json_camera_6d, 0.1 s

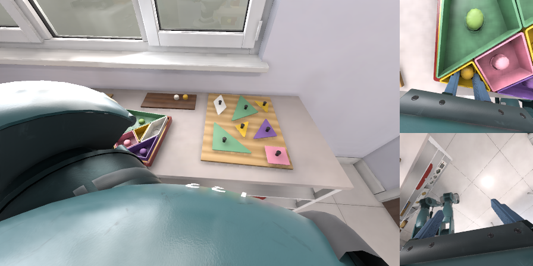R 461 236 84, 0 64 77, 77 49 -41, 110. L -377 62 589, 0 64 77, 98 16 -13, 30. Base. Head 40 50. Camera 526, 0 -64 -77
{"right": {"position": [0.461, 0.236, 0.084], "rotation": [0.642, -0.587, 0.493, 0.767, 0.492, -0.413], "gripper": 0.110}, "left": {"position": [-0.377, 0.062, 0.589], "rotation": [0.208, -0.749, 0.629, 0.978, 0.161, -0.130], "gripper": 0.030}, "base": [0.000, 0.000, 0.000], "head": [0.697, 0.872]}

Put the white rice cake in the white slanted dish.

{"right": {"position": [0.461, 0.236, 0.084], "rotation": [0.642, -0.587, 0.493, 0.767, 0.492, -0.413], "gripper": 0.110}, "left": {"position": [-0.376, 0.060, 0.586], "rotation": [0.208, -0.749, 0.629, 0.978, 0.162, -0.131], "gripper": 0.030}, "base": [0.000, 0.000, 0.000], "head": [0.697, 0.872]}
